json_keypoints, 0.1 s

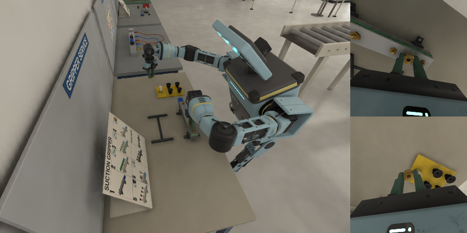R 586 -500 146, 0 1 -100, -79 -61 0, 25. L 397 9 94, 0 1 -100, -21 98 0, 25. Base. Camera 655 698 877, -15 -69 -70, -98 21 1
{"right": {"points": [586.6, -501.1, 266.0, 604.0, -486.7, 146.0, 568.2, -514.1, 146.0]}, "left": {"points": [397.4, 8.3, 214.3, 392.7, 31.0, 94.4, 402.1, -13.1, 94.2]}, "base": [0.0, 0.0, 0.000]}

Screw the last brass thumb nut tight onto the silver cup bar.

{"right": {"points": [586.6, -500.9, 265.5, 594.0, -494.2, 145.5, 578.1, -506.3, 145.5]}, "left": {"points": [397.1, 8.6, 215.5, 400.2, 18.7, 95.5, 394.5, -0.5, 95.4]}, "base": [0.1, 0.0, 0.000]}
